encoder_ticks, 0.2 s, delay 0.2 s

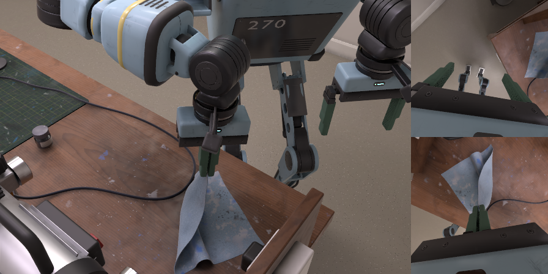R joints 141 44 -107 102 -83 87 -127, 534 -249 879, 3 -9 -100, 5 -99 9, 3. L joints 131 16 -85 93 -82 97 -102, 498 27 922, 0 0 -100, 0 -100 0, 110. Torso joints 310. Camera 1017 -307 1406, -73 8 -68, 11 99 0
3655,2553,833,3208,1107,3036,598,3,3541,2236,1080,3110,1115,3148,885,110,310

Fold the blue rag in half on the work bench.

3647,2479,827,3299,1082,3010,596,6,3543,2235,1081,3110,1116,3149,885,110,309
